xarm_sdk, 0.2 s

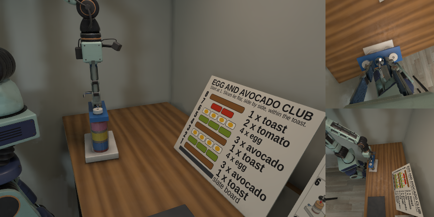R 283 -155 206, 0 0 -100, -51 -86 0, 39. Base. Camera -150 -876 452, 69 64 -34, 69 -73 1
arm.set_servo_cartesian([282.5, -155.2, 206.1, -179.7, -0.1, -30.6])
arm.set_gripper_position(241)
base.move(0.0, 0.0, 0.0)

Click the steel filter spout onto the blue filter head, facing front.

arm.set_servo_cartesian([282.5, -155.2, 225.1, -179.8, 0.2, -30.6])
